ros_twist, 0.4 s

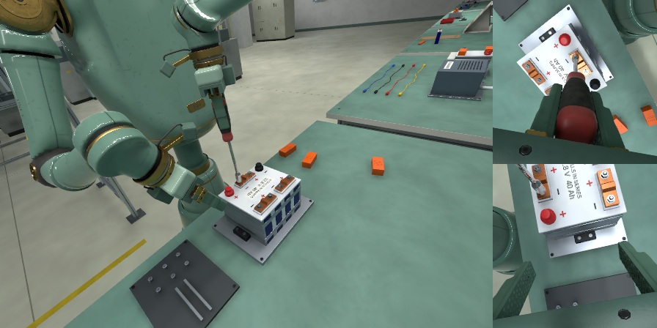R 346 -170 200, 1 50 -86, 100 -1 0, 94. L 300 -36 306, 7 -1 -100, -68 73 -5, 29. Base. Camera 680 -335 504, -61 55 -57, 73 66 -15

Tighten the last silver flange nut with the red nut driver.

right_twist: {linear: {x: 0.000, y: 0.000, z: 0.000}, angular: {x: 0.00, y: 0.00, z: 0.00}}
right_gripper: {position: 0.094}
left_twist: {linear: {x: -0.004, y: -0.003, z: 0.002}, angular: {x: 0.15, y: 0.00, z: -2.05}}
left_gripper: {position: 0.020}
cmd_vel: {linear: {x: 0.000, y: 0.000}, angular: {z: 0.000}}
